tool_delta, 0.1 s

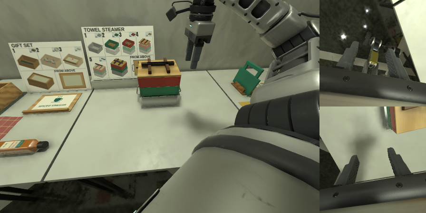R 116 167 398, -1 100 0, -9 0 100, 57. L -390 225 -29, 0 100 0, 60 0 80, 55. Base. Head -40 46. Camera 458, 0 72 70, 100 0 0

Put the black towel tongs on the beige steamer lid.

R498498500500500500497 L500500500 B500500500
